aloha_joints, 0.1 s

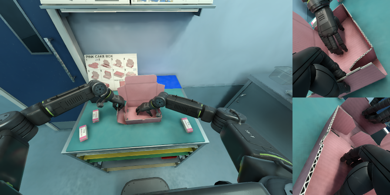R joints 58 33 -77 90 75 -47 -26, 515 -27 884, 8 1 -100, 25 97 3, 81, tips 13 -12 103, 19 85 105, 2 90 105, -10 90 102, -24 88 86. L joints 71 43 -80 93 90 -63 -33, 519 131 955, -2 16 -99, -20 97 16, 0, tips 10 -27 104, 17 -35 103, 4 -39 102, -10 -41 102, -23 -43 92. Torso joints 780. Base. Head -5 46. Camera 132 -5 1452, 69 -6 -72, -9 -100 0
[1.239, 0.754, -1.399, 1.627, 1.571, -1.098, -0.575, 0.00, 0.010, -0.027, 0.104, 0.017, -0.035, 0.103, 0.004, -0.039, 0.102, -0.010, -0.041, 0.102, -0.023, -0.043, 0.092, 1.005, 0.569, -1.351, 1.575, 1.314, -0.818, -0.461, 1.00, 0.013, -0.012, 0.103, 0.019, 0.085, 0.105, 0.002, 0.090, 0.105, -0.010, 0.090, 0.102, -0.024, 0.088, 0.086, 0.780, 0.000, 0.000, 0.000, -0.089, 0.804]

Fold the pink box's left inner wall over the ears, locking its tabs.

[1.191, 0.803, -1.367, 1.637, 1.615, -1.035, -0.631, 0.01, 0.019, -0.068, 0.080, 0.014, -0.016, 0.090, 0.004, -0.033, 0.099, -0.010, -0.037, 0.100, -0.022, -0.040, 0.091, 0.998, 0.561, -1.362, 1.553, 1.306, -0.820, -0.458, 0.88, 0.017, 0.001, 0.106, 0.018, 0.080, 0.106, 0.003, 0.072, 0.107, -0.011, 0.089, 0.102, -0.024, 0.088, 0.086, 0.780, 0.000, 0.000, 0.000, -0.092, 0.803]
